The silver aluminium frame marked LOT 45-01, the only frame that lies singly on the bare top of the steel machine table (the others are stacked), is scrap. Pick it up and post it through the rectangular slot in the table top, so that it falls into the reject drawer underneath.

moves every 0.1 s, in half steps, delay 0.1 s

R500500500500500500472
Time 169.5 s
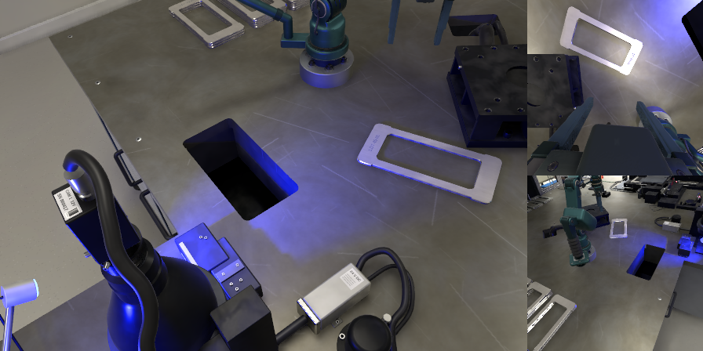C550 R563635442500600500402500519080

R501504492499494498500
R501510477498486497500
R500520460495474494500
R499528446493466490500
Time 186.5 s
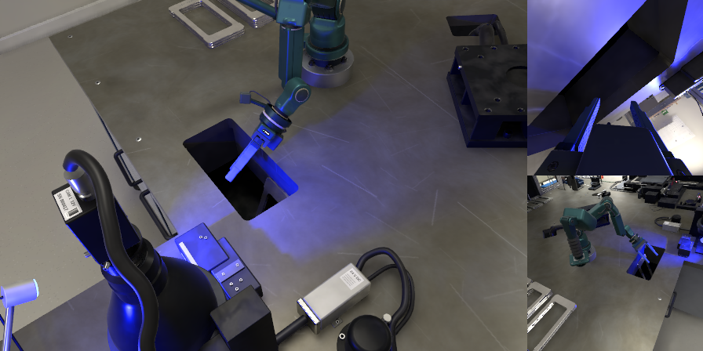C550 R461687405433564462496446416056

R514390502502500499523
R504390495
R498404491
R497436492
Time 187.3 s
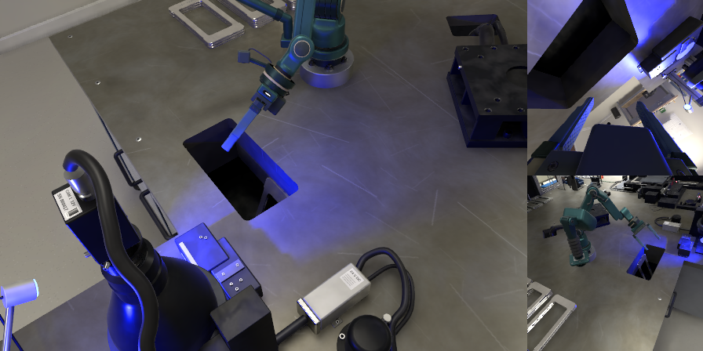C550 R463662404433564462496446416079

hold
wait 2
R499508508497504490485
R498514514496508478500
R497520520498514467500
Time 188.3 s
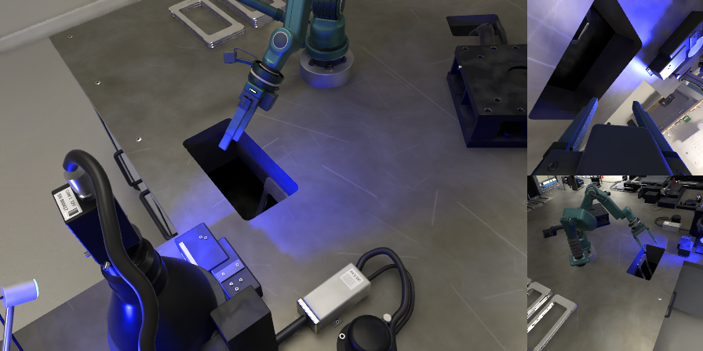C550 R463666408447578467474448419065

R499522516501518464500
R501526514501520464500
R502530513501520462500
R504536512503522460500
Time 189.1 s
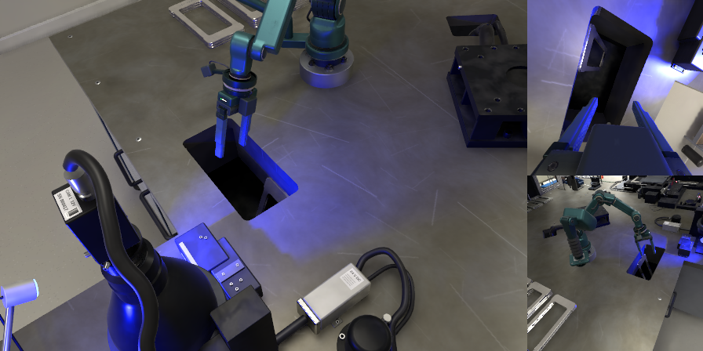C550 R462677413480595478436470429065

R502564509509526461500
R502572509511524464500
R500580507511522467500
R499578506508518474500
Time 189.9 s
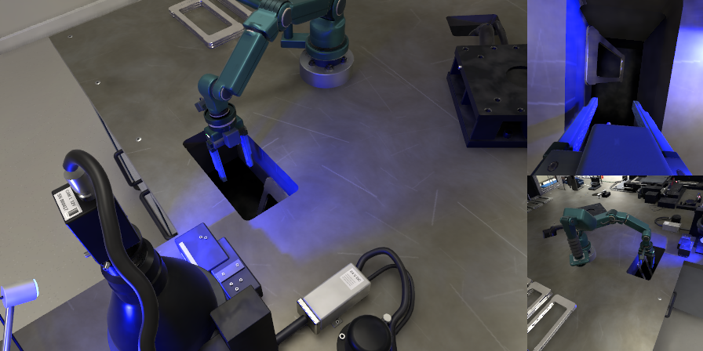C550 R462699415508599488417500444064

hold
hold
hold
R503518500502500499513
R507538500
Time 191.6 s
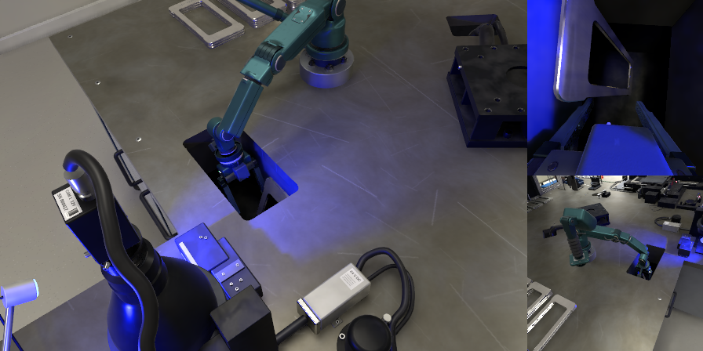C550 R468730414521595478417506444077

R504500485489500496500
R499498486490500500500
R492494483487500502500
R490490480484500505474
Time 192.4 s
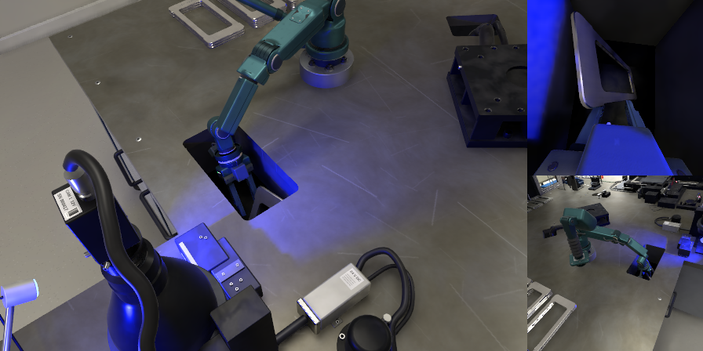C550 R467729407522590461417496444024

R503488488490500500500
hold
hold
R505500496499500498477
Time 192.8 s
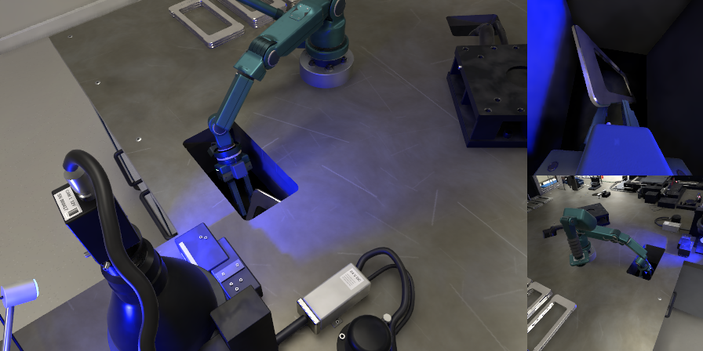C550 R467726405521587455417491444023

hold
hold
R516504498502498496500
R520502497
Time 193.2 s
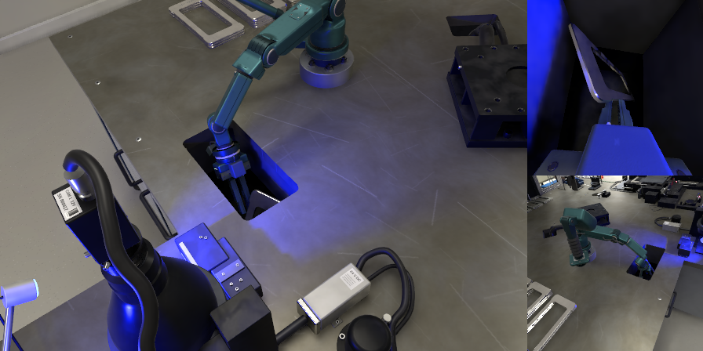C550 R465726405519586453417489445010

R506492505508498501500
R501480512514500505500
R495466516522500513500
R487458520529502519500
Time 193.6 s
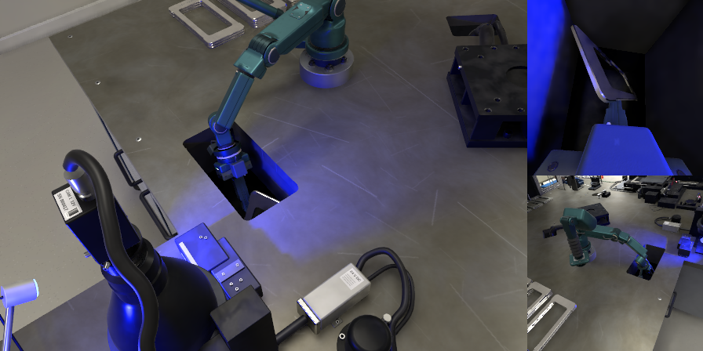C550 R466725406519588457417491445000

R483458520532502523500
R483462520533504525500
R483468518533504528500
R482472513531506529500
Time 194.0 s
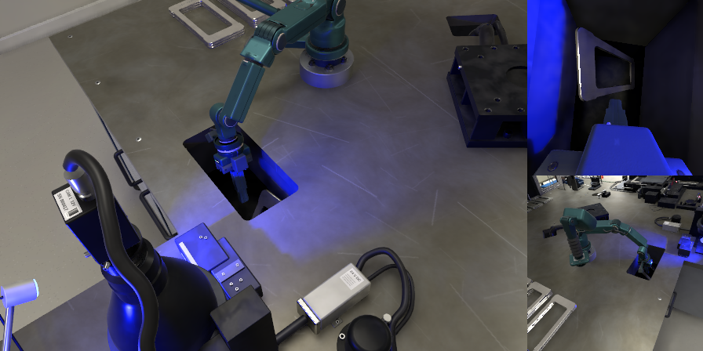C550 R464718409507596473418490444000

R483478510533506531500
R483484508533506531500
R484488505531506532500
R484492502530506530500
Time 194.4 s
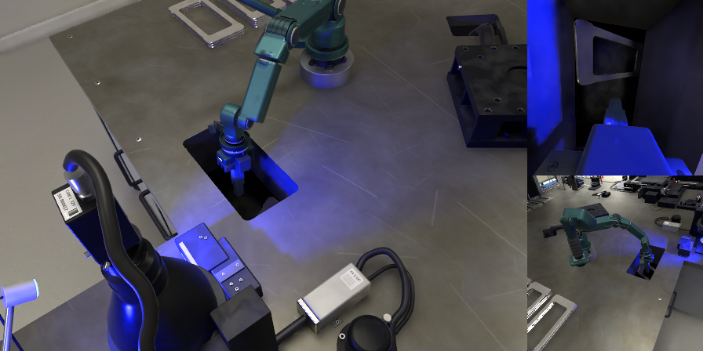C550 R461715411492599489418487444000

R486496501527506530500
R486498501523506528500
R488500501519506523500
R490502500516506518500
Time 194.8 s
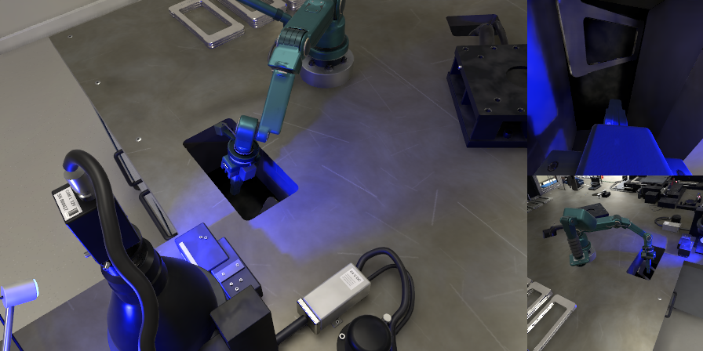C550 R459713412473596509419482445000

hold
hold
R500500500501500502500
hold
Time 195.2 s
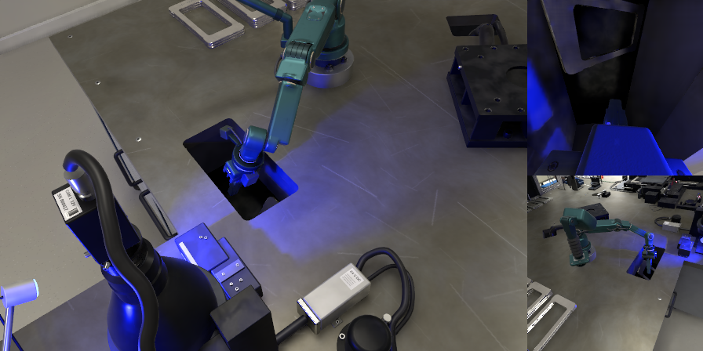C550 R457713412466593516419479445000

hold
hold
R508502491492498493520
R518504484483496488540
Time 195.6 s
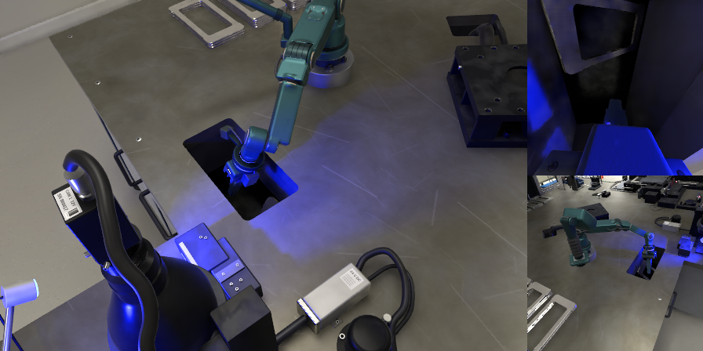C550 R457713411466592516419479445000

R528512474475494479500
R533518468470492473521
R534528465467492469500
R533536463466492468500
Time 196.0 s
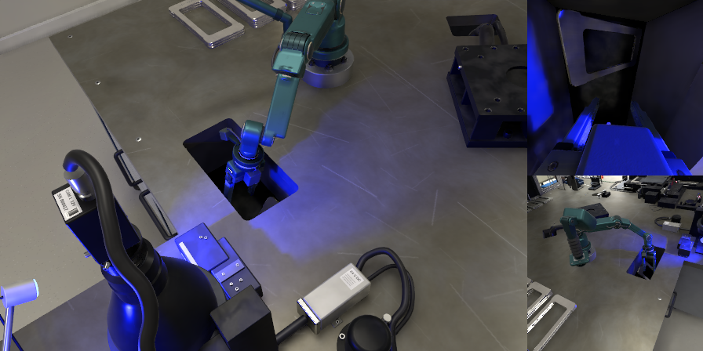C550 R462716407477597501419482445058

R529546466465492469500
R526552468464492472500
R521558472464492475500
R518560474463494477500
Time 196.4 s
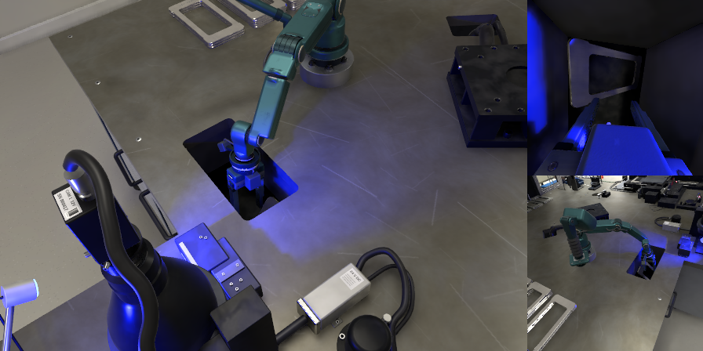C550 R467724402495598481418485445058

R513556480467494479500
R511552484472494483500
R509548488482496489500
R507548490
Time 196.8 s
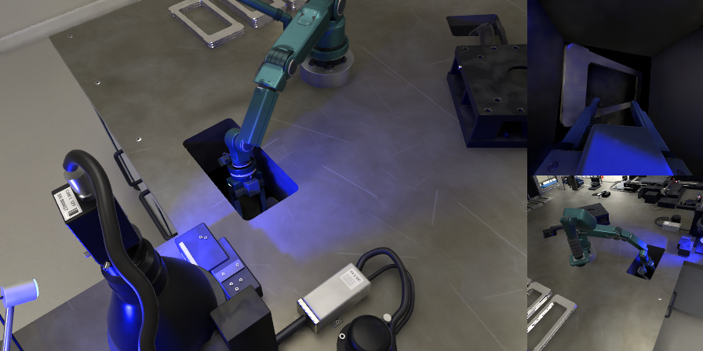C550 R469733398507593463418484445058

R502536499499500498500
R494524509504500502500
R480512527505502504500
R469508543506502505500
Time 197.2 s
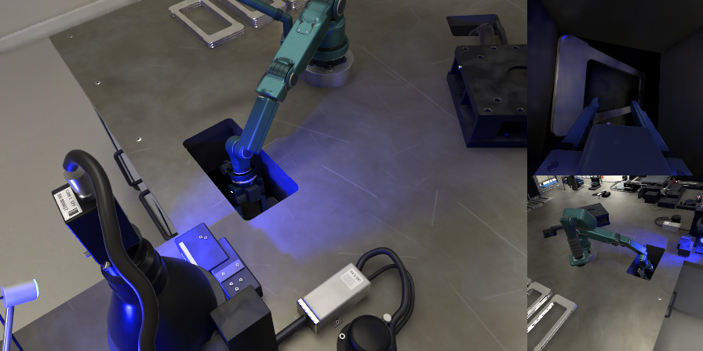C550 R469739398508592462418484444058

R463508555510502507500
R462506556512502509500
R471490544510502507500
R483468528509502506500
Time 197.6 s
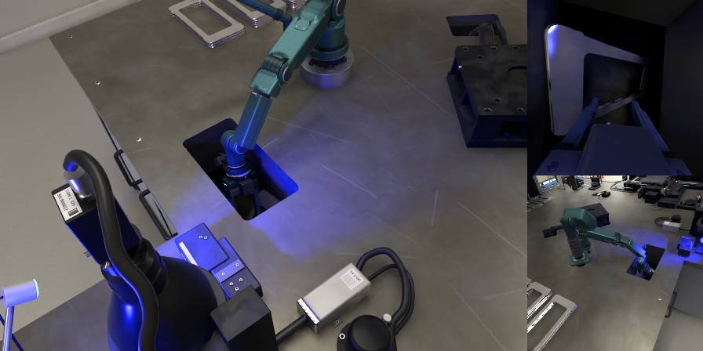C550 R464740407504594467418484445058

R496438505508500504500
R505422494509500506500
R507436490
R505464494
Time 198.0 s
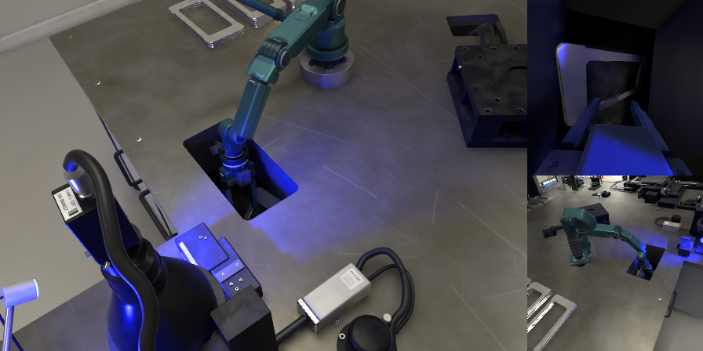C550 R463730408501596472418484444058

hold
hold
hold
R512478483494500492520
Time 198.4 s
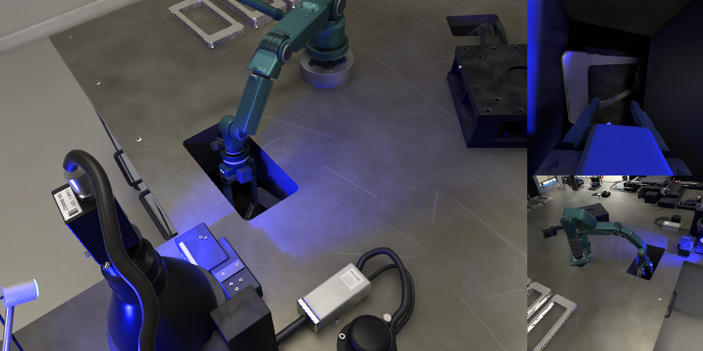C550 R463727408500596472418484444058

R528458464486500485500
R548446437481500477500
R562450419477500472500
R567472413476500471500
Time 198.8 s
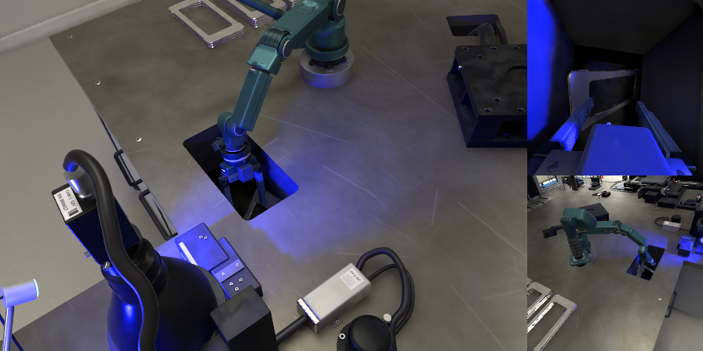C550 R468721401508593465417487446078

R566496418476500471500
R556518434479500475500
R543532451483500480500
R530534473489500488500
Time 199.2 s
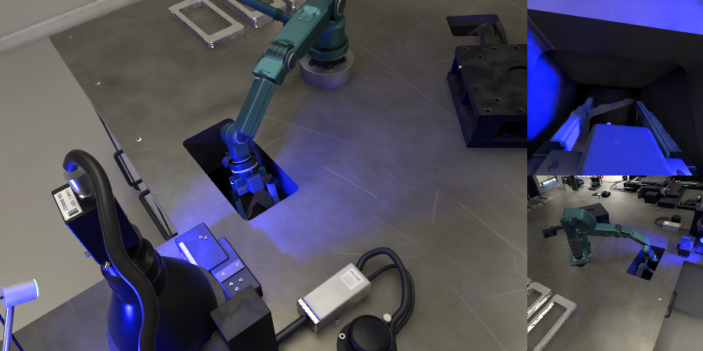C550 R479720388522586454416494447078

R517532492
R508524501
R502518506
R495512514504500502500
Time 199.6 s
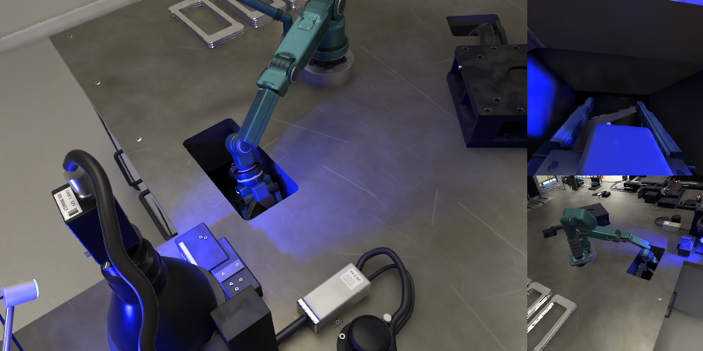C550 R482725386526583451415495447078

R485506526509500506500
R469500543517500512500
R457498559525502517500
R449500573533502521500
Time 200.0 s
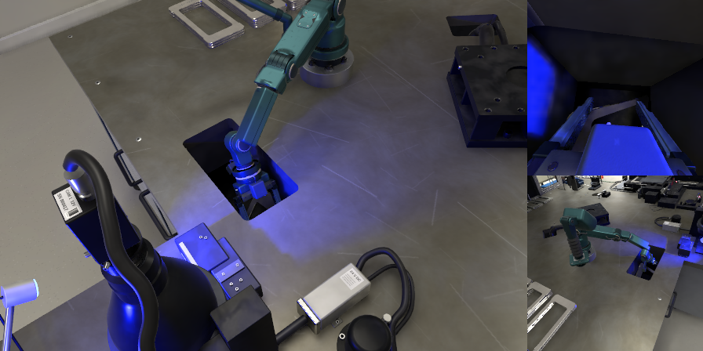C550 R479726391522587456415495447078

R441506581537502523500
R439512585539502526500
R436518588539502526500
R437524589541502525500
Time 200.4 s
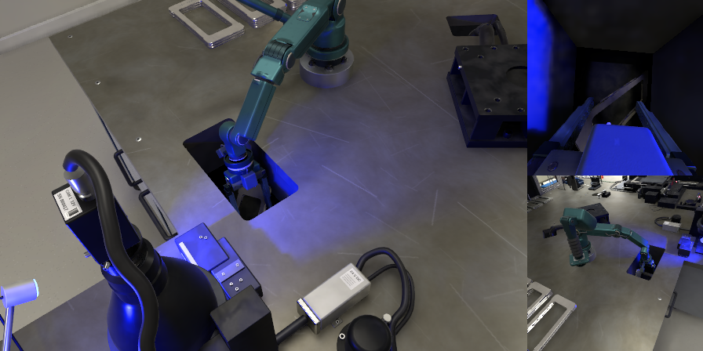C550 R469727404510596475415495447078

R437530586541504525500
R439534582538504524500
R446530575534502522500
R461498549524500515500
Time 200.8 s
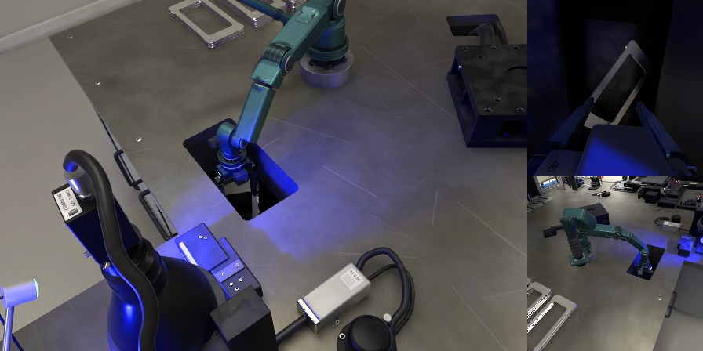C550 R460732417497600495415495447078

R478466521
R491460502505500504500
hold
hold
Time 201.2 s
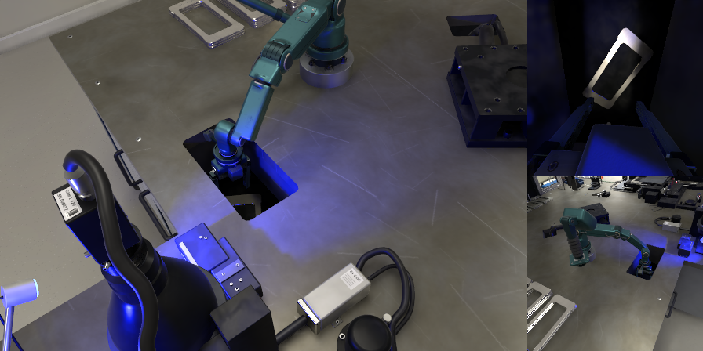C550 R455729423491599505415495447078

hold
R500500500
hold
R500484500
R503454498
R504420495
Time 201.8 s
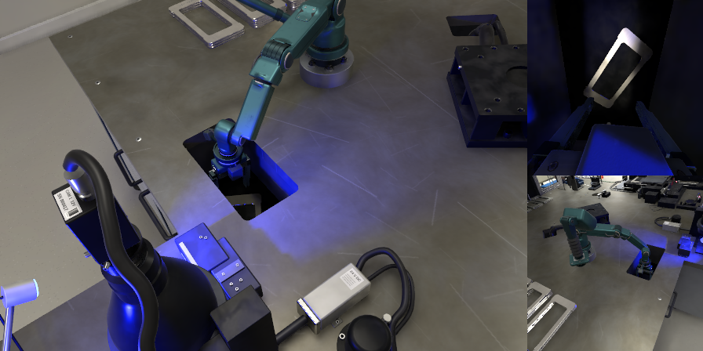C550 R455728423491599506415495447078

R505392496
R506378498
R507370500
R508370501
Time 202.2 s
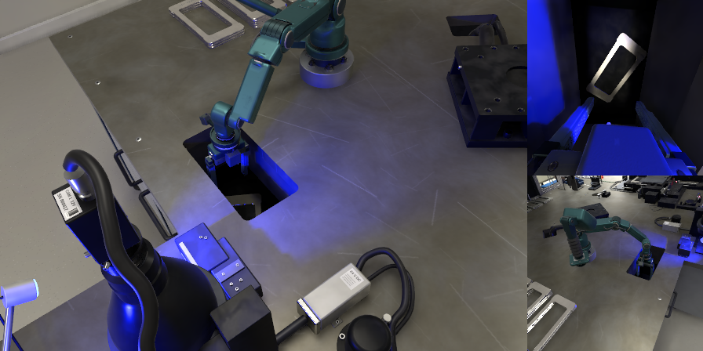C550 R455715422490599505416495447078

R510370503
R512372506
R512374509
R514384512
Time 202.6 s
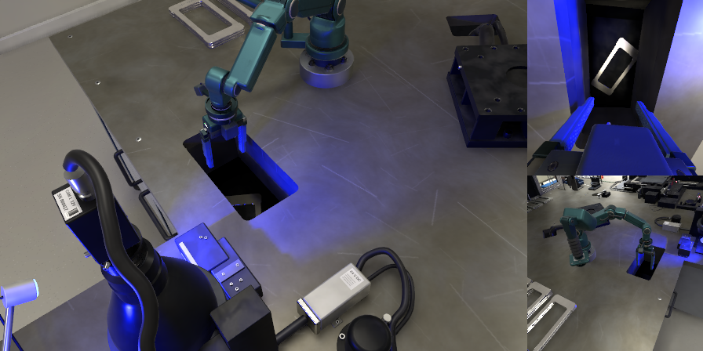C550 R457690422490599505416494447078

R515398514
R511424512
R508456507
R502482503
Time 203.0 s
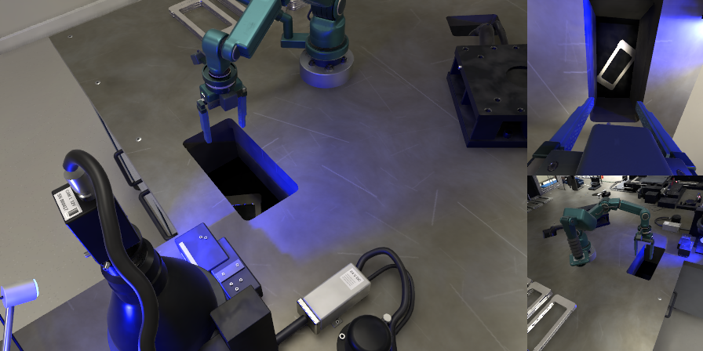C550 R459672424490599505415495447078

hold
hold
hold
hold
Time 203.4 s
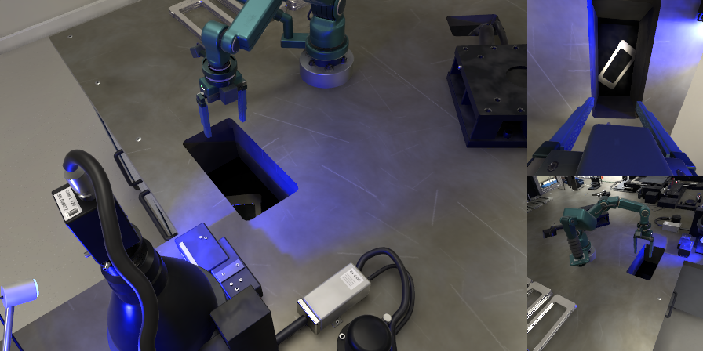C550 R459669425491599505416495447078

hold
hold
hold
hold
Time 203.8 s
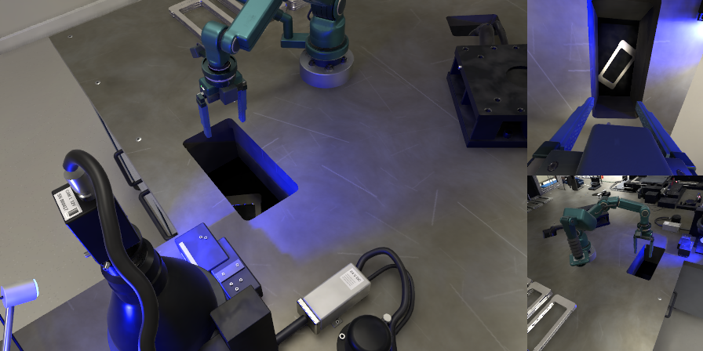C550 R459669425491599506415495447078

hold
hold
hold
hold
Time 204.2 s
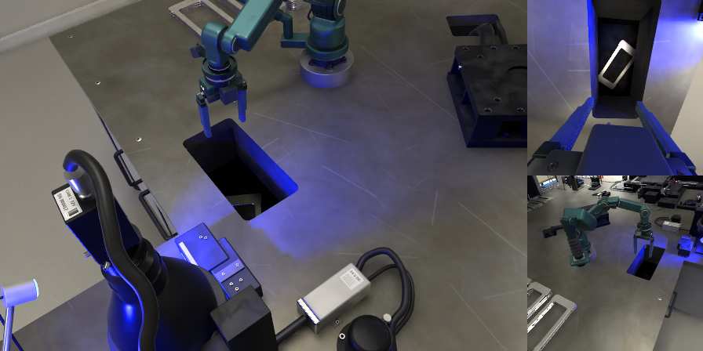C550 R459669425491599506415495447078

done
